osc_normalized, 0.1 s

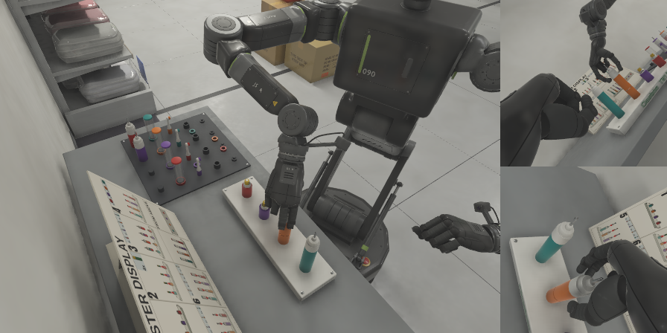R 504 -20 132, -1 -1 -100, 92 39 -1, 42, tips 15 18 125, 24 75 125, 7 75 126, -10 40 66, -21 39 59. L 387 249 116, 55 -57 -61, -25 58 -77, 0, tips 35 -65 102, 21 -42 64, 6 -40 64, -10 -38 59, -22 -37 55. Base. Camera 916 159 741, -57 -40 -72, -59 80 2

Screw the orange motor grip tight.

[-0.002, 0.001, -0.004, -0.004, 0.002, 0.216, 0.13, 0.000, 0.000, 0.000, 0.000, 0.000, 0.000, 0.000, 0.000, 0.000, 0.000, 0.000, 0.000, 0.000, 0.000, 0.000, 0.000, 0.000, 0.000, 0.000, 0.000, 0.000, 1.00, 0.000, 0.000, 0.000, 0.000, 0.000, 0.000, 0.000, 0.000, 0.000, 0.000, 0.000, 0.000, 0.000, 0.000, 0.000, 0.000, 0.000, 0.000]
